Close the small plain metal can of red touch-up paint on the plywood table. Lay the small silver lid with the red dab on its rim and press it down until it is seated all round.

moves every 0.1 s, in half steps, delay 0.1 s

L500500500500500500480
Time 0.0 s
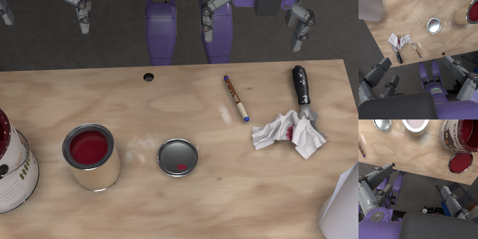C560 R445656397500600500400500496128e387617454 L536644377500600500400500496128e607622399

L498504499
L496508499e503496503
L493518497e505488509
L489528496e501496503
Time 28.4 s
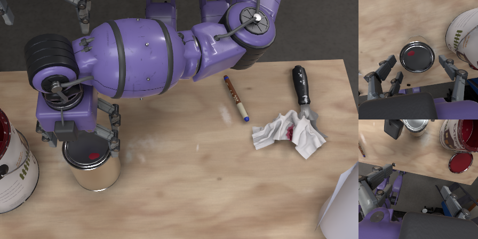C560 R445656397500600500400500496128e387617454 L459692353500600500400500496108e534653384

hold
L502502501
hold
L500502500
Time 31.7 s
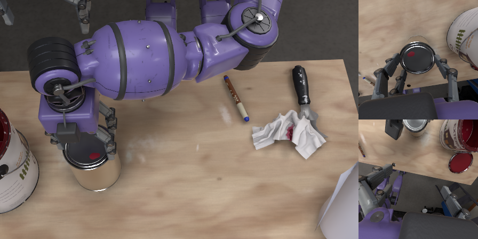C560 R445656397500600500400500496128e387617454 L460694353500600501400500496087e535653384

hold
hold
hold
hold
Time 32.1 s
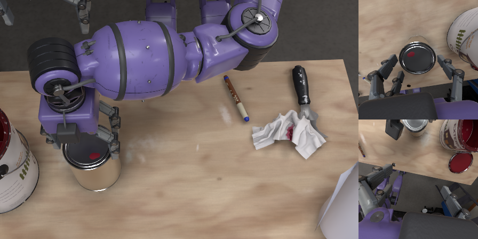C560 R445656397500600500400500496128e387617454 L460694353500600501400500496102e535653384

L500502500
hold
L500504500
L500504500500500500485
hold
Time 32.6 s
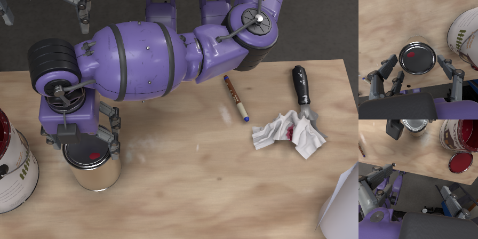C560 R445656397500600500400500496128e387617454 L460695353500600501400500496102e535653384

hold
hold
hold
hold
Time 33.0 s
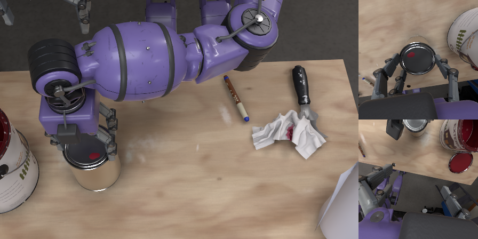C560 R445656397500600500400500496128e387617454 L459695353500600500400500496089e535653384

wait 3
L500500500500498500500
L500500500500494500500
L500498500500492500500
L500498500500492500500
L499498502500492500500
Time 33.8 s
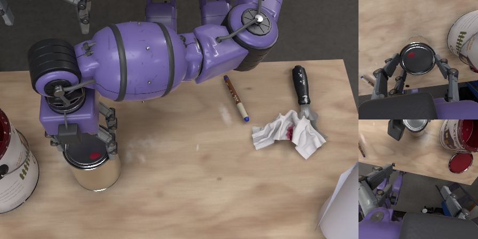C560 R445656397500600500400500496128e387617454 L460695353500600500400501492089e535654384

hold
hold
L500498500500498500523
hold
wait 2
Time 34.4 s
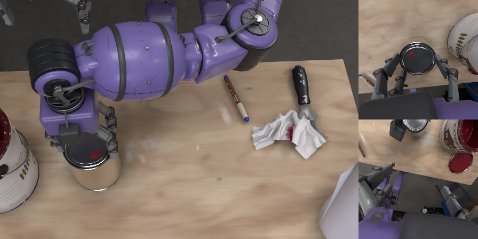C560 R445656397500600500400500496128e387617454 L460695353501600500401501489089e535653384

hold
L500500500
hold
hold
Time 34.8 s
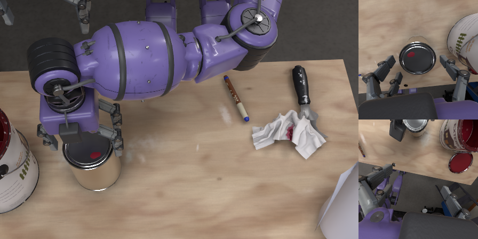C560 R445656397500600500400500496128e387617454 L460694353501600500401501489112e535653384

L502500501500500500516
L506498502500502500500
L511494500
L522490500e522492494
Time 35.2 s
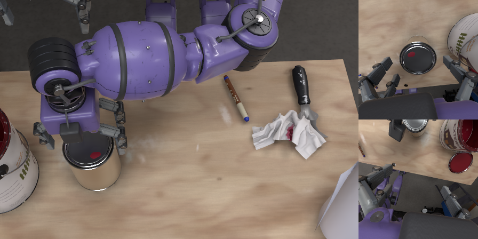C560 R445656397500600500400500496128e387617454 L460694353501600500401501489128e535653384

L532488502500502500500e536486491
L541488505e549484489
L550488509e558482489
L560488511502502501500e571480489
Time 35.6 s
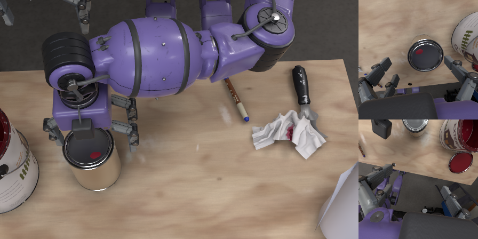C560 R445656397500600500400500496128e387617453 L465692353501600500400501490128e543651382

L567486511e572486492
L574484514e577484496
L577484517e582482500
L577482517503502499500e576476504
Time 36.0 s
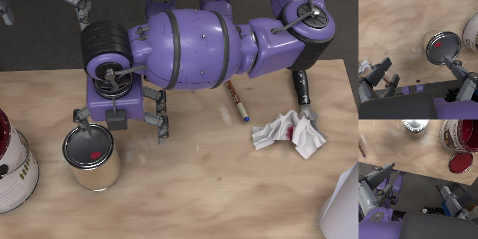C560 R445656397500600500400500496128e387618454 L481689356500600500400500491128e560647380

L573478516e574482508
L571474517500502500500e567488509
L571474517501502498500e568482514
L567470516503502499500e562470516
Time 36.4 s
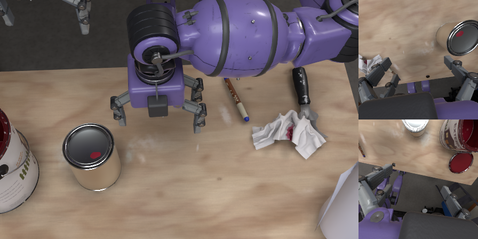C560 R445656397500600500400500496128e387618453 L498685361500600500400500493128e577644381

L562472518503502499500
L554466517e548494515
L548466515e534498511
L539468511501502498500e530492512
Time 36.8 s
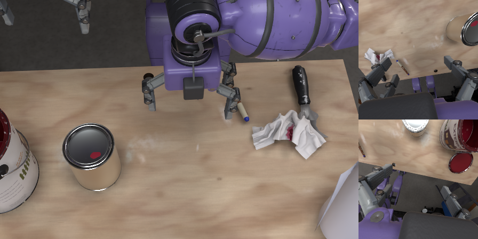C560 R445656397500600500400500496128e387618454 L510679364500600500400500494128e590640385

L529474509e520494508
L517482505
L511490500502502501500
hold
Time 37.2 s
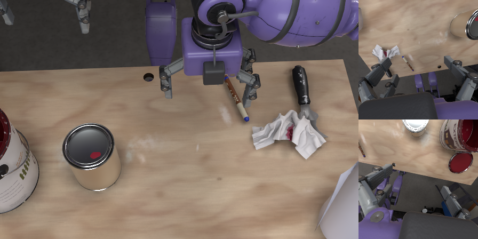C560 R445656397500600500400500496128e387617454 L519672367500600500400500495128e595638387

hold
hold
hold
L500500500
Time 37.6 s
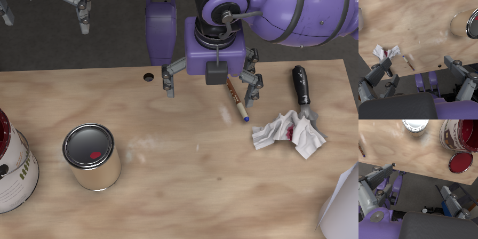C560 R445656397500600500400500496128e387617454 L519671366499600500400499496128e596638388

hold
hold
hold
hold
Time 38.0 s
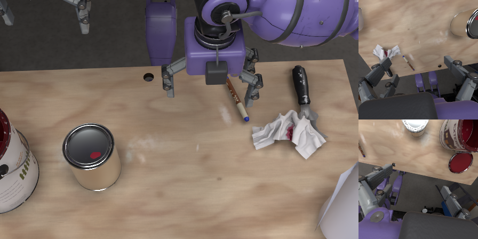C560 R445656397500600500400500496128e387617454 L519671366500600500400500496128e596638388

hold
hold
hold
hold
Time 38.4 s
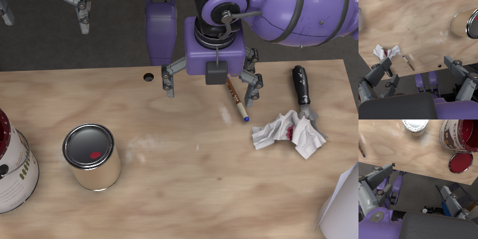C560 R445656397500600500400500496128e387617454 L519671366500600500400500496128e596638388

done
